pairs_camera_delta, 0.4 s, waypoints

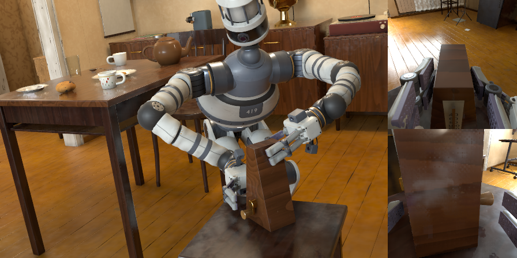R 171 180 1197, 29 35 -89, -95 20 -23, 120. L 183 56 1137, -81 51 -30, -45 -19 87, 50. Camera 1063, -13 -95 -28

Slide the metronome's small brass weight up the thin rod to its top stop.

R: position x=+1 y=+5 z=-15 | L: position x=+0 y=+1 z=+0 rotation rx=+0.0 ry=+0.0 rz=+0.1 grip=-10
